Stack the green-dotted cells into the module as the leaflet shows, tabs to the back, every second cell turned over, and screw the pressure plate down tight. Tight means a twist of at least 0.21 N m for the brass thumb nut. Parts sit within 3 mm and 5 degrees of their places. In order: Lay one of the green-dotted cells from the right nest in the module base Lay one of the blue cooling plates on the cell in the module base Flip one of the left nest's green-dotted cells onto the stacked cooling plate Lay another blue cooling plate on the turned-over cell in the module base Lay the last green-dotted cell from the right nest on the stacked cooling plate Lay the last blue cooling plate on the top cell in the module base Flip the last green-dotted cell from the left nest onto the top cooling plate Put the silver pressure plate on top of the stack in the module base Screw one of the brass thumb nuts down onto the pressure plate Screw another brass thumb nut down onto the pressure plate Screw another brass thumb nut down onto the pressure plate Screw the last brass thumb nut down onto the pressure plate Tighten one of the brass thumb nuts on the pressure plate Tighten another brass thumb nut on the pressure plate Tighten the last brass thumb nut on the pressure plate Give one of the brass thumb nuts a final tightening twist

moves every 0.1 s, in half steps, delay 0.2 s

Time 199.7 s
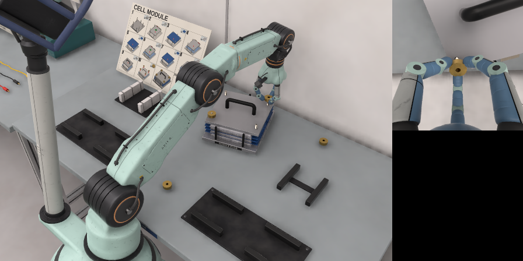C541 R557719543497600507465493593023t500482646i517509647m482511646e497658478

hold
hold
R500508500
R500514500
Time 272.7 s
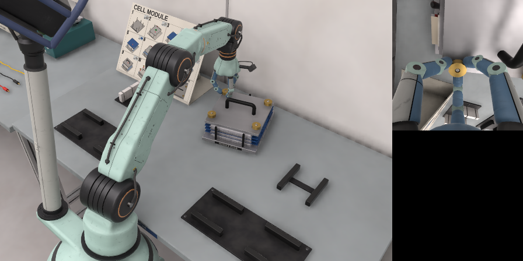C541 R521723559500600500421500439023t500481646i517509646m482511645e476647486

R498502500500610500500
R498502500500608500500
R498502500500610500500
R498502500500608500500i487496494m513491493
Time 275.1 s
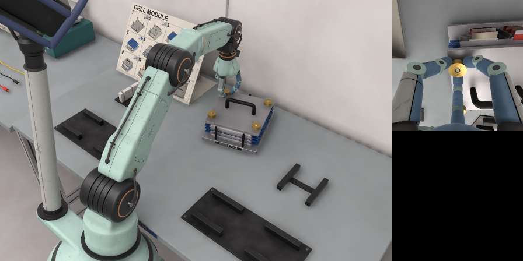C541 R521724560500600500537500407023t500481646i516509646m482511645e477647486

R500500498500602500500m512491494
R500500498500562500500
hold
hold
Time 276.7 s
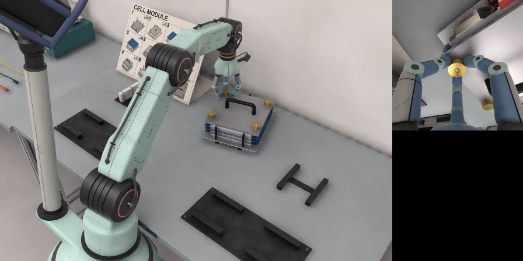C541 R521724559500600500525500403030t500477647i518511646m479511646e476647486

R500500500500392500500t500496500i504502500m499501500
R500500500500390500500
R500500500500390500500
R500500500500392500500
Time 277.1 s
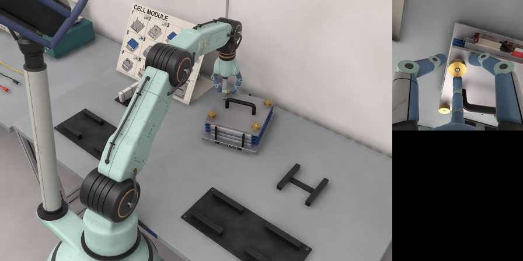C541 R520724559500600500589500454041t500471647i524514647m475514646e476647486

R500500500500390500500
R500500500500392500500
R500500502500392500500
R500500502500392500500
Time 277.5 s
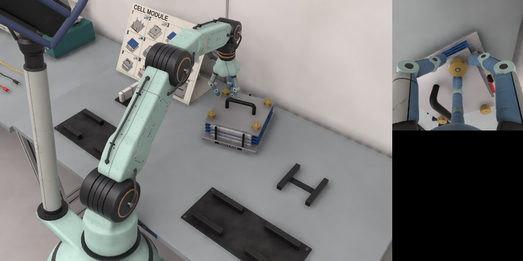C541 R520724559500600500597500525041t500471647i524514647m476514646e476647486

R500500500500390500500
R500500498500392500500
R500500500498392500500
R500500500498392500500
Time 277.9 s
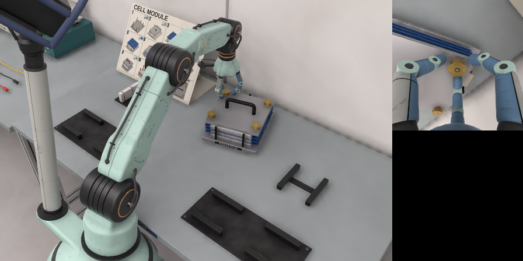C541 R520724560500600500537500593041t500471647i524514647m476514646e476647486

R500500500500392500500
R500500500500392500500
R500500500500392500500
R500502500500390500500
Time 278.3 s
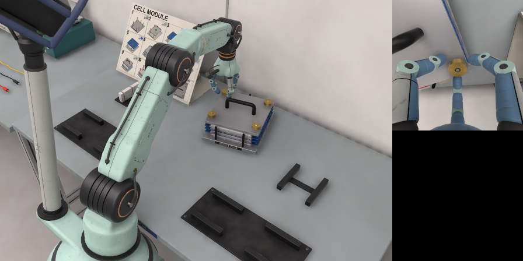C541 R520724560500600500457500590041t500471647i524514647m476514646e476647486

R500500500500392500500
R500500500500392500500
R500500500500392500500
R500500500500390500500
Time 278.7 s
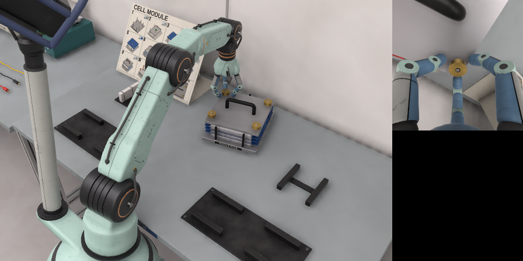C541 R520724560500600500408500539041t500471647i524514647m476514646e476647486

R500500500500390500500
R500500500500392500500
R500500500500400500500
R500500500500436500500
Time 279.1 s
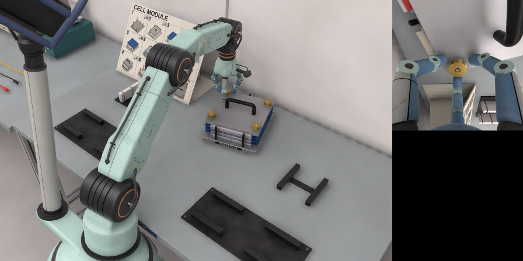C541 R520724560500600500409500458041t500471647i524514647m476514646e476647486

hold
hold
hold
Rt500505500i496497500m504498500
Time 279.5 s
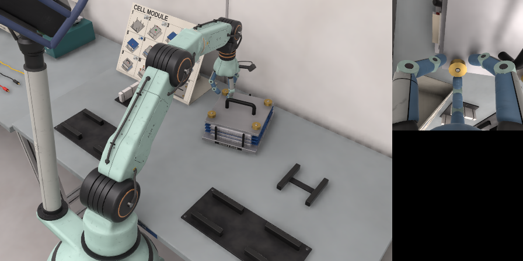C541 R520724560500600500432500427041t500471647i524514647m476514646e476647486

hold
Rt500505500i496497500
Rt500505500i496498500m504498500
Rt500505500i496498500
Rt500505500i496498500m504498500
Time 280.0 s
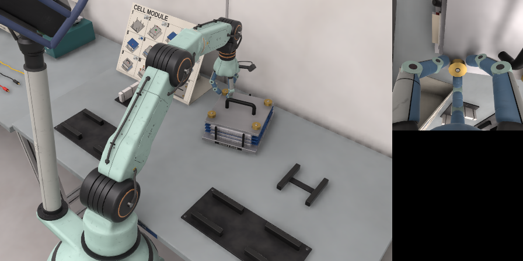C541 R520724560500600500431500427030t500477647i520511647m480512646e476647486

Rt500500499i496497500m504498500
Rt500502499i498499499m501499500
Rt500506497i494496496m505497497
Rt500511496i489494494m510494495
Rt500512495i487493493m513493493
Rm512493494
R500500498500524500500
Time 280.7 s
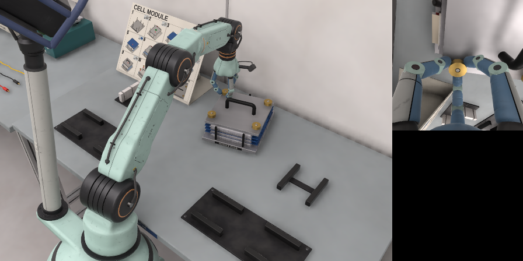C541 R521724560500600500431500427024t500480646i517510646m482510646e476647486

R498500498500568500500
R498498500500600500500
R498498500500608500500
R498500500500610500500
